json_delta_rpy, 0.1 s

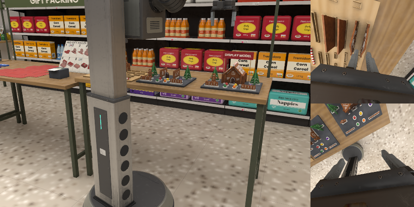R 422 -341 1245, 0 0 -100, 0 -100 0, 110. L 530 581 1008, -1 -1 -100, 97 26 -1, 24. Base. Camera -988 -1056 1285, 73 62 -31, 65 -76 0

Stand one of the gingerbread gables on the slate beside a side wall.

{"left": {"position": {"x": 0.5, "y": 1.7, "z": -3.2}}}
